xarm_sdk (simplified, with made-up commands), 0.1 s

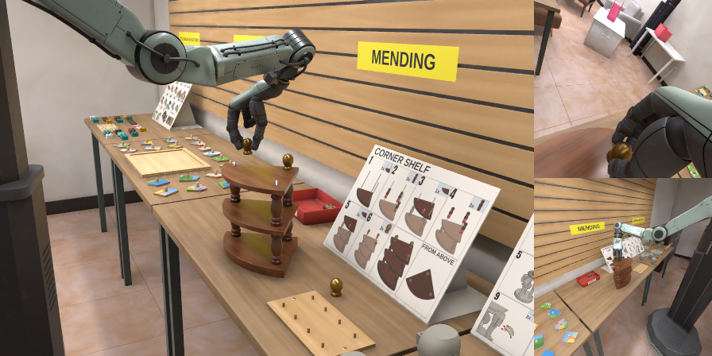R 400 -510 286, 0 0 -100, 67 74 0, 19, tips 20 37 148, 31 75 150, 8 76 149, -14 52 67. Base. Camera -854 -305 576, 94 -19 -29, -20 -98 0
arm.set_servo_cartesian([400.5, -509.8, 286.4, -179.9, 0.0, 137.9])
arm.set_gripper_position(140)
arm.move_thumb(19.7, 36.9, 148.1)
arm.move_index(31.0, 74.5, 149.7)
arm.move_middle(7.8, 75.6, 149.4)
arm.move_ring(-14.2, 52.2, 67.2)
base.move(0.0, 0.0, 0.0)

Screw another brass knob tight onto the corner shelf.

arm.set_servo_cartesian([414.8, -497.2, 284.4, -180.2, -0.2, 146.4])
arm.set_gripper_position(29)
arm.move_thumb(20.7, 51.7, 144.0)
arm.move_index(29.4, 66.9, 147.3)
arm.move_middle(7.2, 67.9, 146.2)
arm.move_ring(-14.2, 52.3, 67.2)
